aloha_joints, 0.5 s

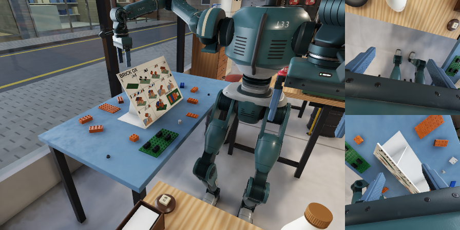R joints 48 126 -62 106 -69 77 7, 210 -591 303, 0 1 -100, -40 -91 -1, 80. L joints 86 30 -62 84 83 -115 51, 512 169 360, 0 0 -100, 0 -100 0, 110. Torso joints 379. Base. Camera 946 109 575, -75 -43 -50, -50 87 0
[1.497, 0.528, -1.086, 1.468, 1.452, -2.007, 0.898, 1.00, 0.841, 2.191, -1.079, 1.842, -1.206, 1.343, 0.127, 0.72, 0.379, 0.000, 0.000, 0.000]

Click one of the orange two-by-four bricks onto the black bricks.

[1.498, 0.527, -1.086, 1.468, 1.452, -2.009, 0.899, 1.00, 0.889, 2.199, -1.245, 1.523, -1.165, 1.355, -0.088, 0.75, 0.379, 0.000, 0.000, 0.000]
